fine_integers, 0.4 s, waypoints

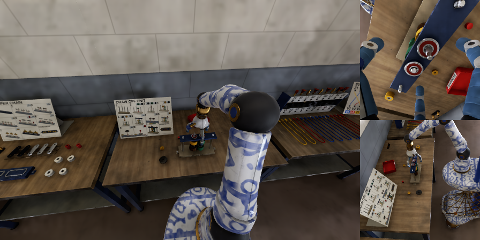R 502 -9 1046, -1 1 -100, 100 4 -1, 125, tips 0 -71 146, 61 36 147, -61 35 147. Base. Camera 23 145 1621, 73 -6 -68, -8 -100 0
50158,-935,104572,-21686,-22611,-18,12530,0,-7073,14632,6107,3553,14661,-6125,3503,14660,0,0,0

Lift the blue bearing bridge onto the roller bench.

50198,-950,101994,-21688,-22650,-44,12538,0,-7077,14620,6132,3486,14686,-6124,3489,14610,5,-1,0
